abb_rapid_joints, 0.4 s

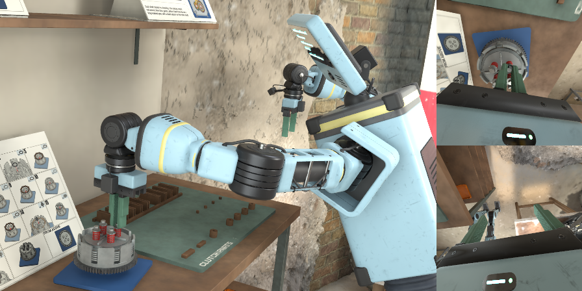R joints 138 70 -91 115 -74 104 -140, 417 -359 191, 0 0 -100, 11 -99 0, 100. L joints 141 76 -109 79 -85 96 -93, 469 589 123, 0 0 -100, -100 8 0, 10. Torso joints 411. Base. Camera -226 1566 602, 42 -88 -24, -89 -45 9
T_ROB_R: MoveAbsJ [138.0,70.1,-91.0,115.0,-74.5,104.3,-139.6], vmax, fine, tool0;
T_ROB_R: g_MoveTo 100.2;
T_ROB_L: MoveAbsJ [140.9,76.3,-109.5,78.8,-85.2,95.6,-92.6], vmax, fine, tool0;
T_ROB_L: g_MoveTo 9.8;
Set_torso [411.3];
Set_base [0.0,0.0,0.0];

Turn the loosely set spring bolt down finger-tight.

T_ROB_L: MoveAbsJ [141.0,76.3,-109.4,78.8,-85.2,95.8,-92.6], vmax, fine, tool0;
T_ROB_L: g_MoveTo 19.8;
